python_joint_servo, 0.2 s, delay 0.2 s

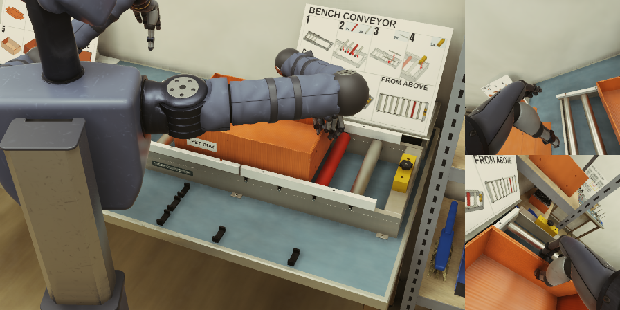R joints 101 85 -117 108 60 -101 137, 373 -555 159, 0 0 -100, -39 -92 0, 17, tips 15 31 125, 23 63 126, 6 63 125, -10 40 66, -22 39 60. L joints 73 -7 -50 81 24 -108 54, 587 -85 334, 0 0 -100, -100 0 0, 96, tips 15 12 123, 21 -106 124, 4 -106 125, -13 -107 122, -28 -104 102. Torso joints 763. Base. Camera -959 -361 1132, 78 3 -62, 3 -100 -2
right.servo_j([1.755, 1.480, -2.051, 1.880, 1.053, -1.761, 2.399])
right.gripper.move(0.017)
right.move_thumb(0.015, 0.031, 0.125)
right.move_index(0.023, 0.063, 0.126)
right.move_middle(0.006, 0.063, 0.125)
right.move_ring(-0.010, 0.040, 0.066)
right.move_little(-0.022, 0.039, 0.060)
left.servo_j([1.266, -0.121, -0.880, 1.406, 0.418, -1.883, 0.951])
left.gripper.move(0.096)
left.move_thumb(0.015, 0.012, 0.123)
left.move_index(0.021, -0.106, 0.124)
left.move_middle(0.004, -0.106, 0.125)
left.move_ring(-0.013, -0.107, 0.122)
left.move_little(-0.028, -0.104, 0.102)
torso.move(0.763)
base.move(0.000, 0.000, 0.000)

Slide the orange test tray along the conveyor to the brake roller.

right.servo_j([1.753, 1.505, -2.046, 1.871, 1.037, -1.751, 2.370])
right.gripper.move(0.016)
right.move_thumb(0.015, 0.031, 0.124)
right.move_index(0.024, 0.063, 0.126)
right.move_little(-0.021, 0.039, 0.060)
